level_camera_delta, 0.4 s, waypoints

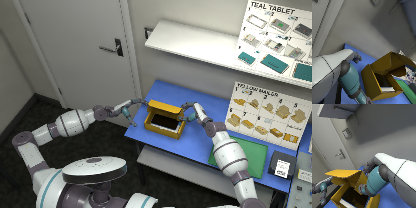R 56 1539 1116, -79 55 27, 21 -17 96, 34, tips 21 31 153, 30 86 154, 6 85 154. L -187 1631 1188, 86 34 -37, -40 0 -92, 119, tips 22 28 143, 30 -144 145, 6 -144 146. Base. Camera 2487, -5 79 61, 100 6 0

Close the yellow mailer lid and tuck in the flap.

R500500500500500500499t500500500i500500500m500500500 L500482507506503503500t500490507i500511507m500511507 B500500500
